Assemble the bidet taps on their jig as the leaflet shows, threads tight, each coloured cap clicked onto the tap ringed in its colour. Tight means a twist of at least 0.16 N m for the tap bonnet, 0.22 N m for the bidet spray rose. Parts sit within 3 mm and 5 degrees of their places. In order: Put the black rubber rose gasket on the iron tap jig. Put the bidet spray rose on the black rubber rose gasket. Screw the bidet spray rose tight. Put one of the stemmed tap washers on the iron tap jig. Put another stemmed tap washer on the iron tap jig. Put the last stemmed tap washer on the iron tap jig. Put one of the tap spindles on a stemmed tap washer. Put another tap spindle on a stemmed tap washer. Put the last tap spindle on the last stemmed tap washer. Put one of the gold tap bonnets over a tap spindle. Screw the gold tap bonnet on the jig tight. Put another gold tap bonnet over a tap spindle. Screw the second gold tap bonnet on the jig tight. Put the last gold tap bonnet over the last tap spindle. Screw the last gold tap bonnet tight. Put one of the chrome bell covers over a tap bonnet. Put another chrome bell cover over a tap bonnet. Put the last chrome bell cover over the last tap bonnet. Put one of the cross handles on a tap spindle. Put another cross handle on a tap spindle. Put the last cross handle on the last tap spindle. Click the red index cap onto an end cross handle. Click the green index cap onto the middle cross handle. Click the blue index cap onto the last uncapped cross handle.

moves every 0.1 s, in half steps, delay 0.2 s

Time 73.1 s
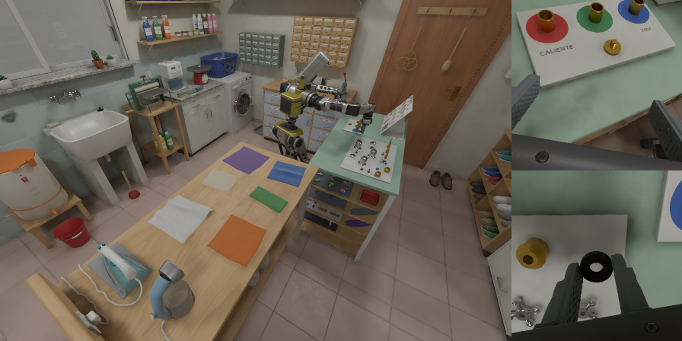C538 R726716663500600500527500596031e673653614 L717711755534563430410500456110e627670809

R500500593500468500500
R501498595500468500500e553584573
R499496595500466500500e551538572
R501496595500466500500e548512570
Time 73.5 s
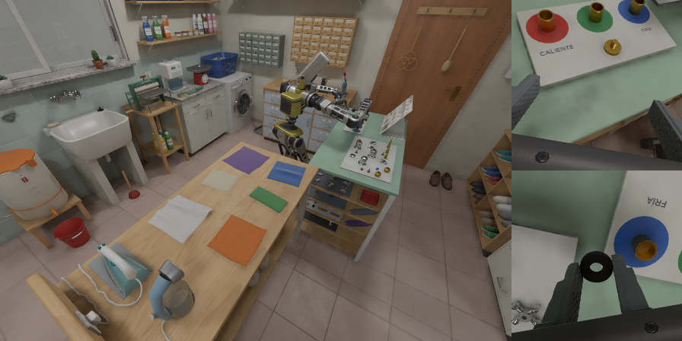C538 R726715683500600500503500600031e685679627 L717711755534563430410500456110e627670809

R503498594500468500500e544498569
R502498592500468500500e542490568
R502498590502468500500e537482565
R500500584502468500500e530486563
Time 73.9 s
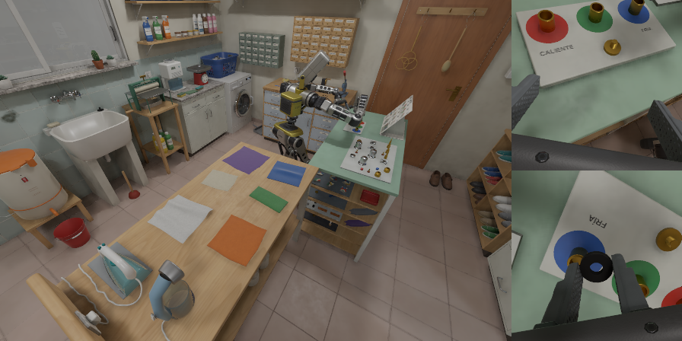C538 R726715704500600499477501597031e695679643 L717711755534563430410500456110e627670809

R500502576502472500500e523488560
R500514558500480500500e515490544
R501524539500488500500
R500532518
